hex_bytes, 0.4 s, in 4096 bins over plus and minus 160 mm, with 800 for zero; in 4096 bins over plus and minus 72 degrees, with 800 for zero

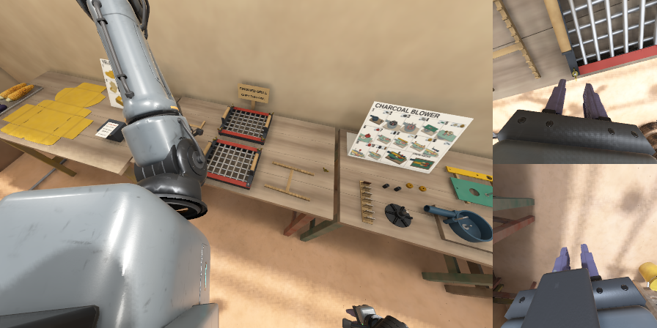R 404 837 -164, 0 100 0, 9 -1 -100, 24. L -250 657 421, -1 100 0, 72 1 -69, 34. Base. Head 85 58. Camera 1608, 0 85 53, 100 0 0

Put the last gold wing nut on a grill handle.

800800800800800800BF08017FF7F6800800800A408277DF7FA800800
